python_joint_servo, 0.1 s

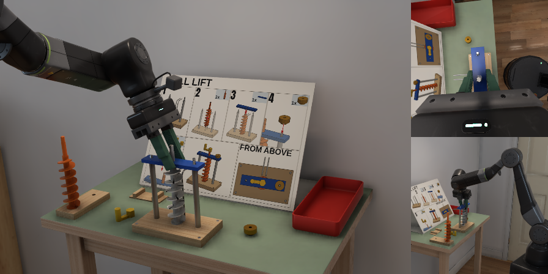R joints -18 34 77 -26 72 -79, 606 15 159, 11 -39 -91, -96 -27 -1, 29. Torso joints 346. Camera -67 -748 531, 68 67 -31, 69 -72 -5
arm.servo_j([-0.306, 0.589, 1.345, -0.446, 1.250, -1.380])
arm.gripper.move(0.029)
torso.move(0.346)

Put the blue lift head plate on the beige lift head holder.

arm.servo_j([-0.306, 0.586, 1.341, -0.445, 1.256, -1.383])
arm.gripper.move(0.000)
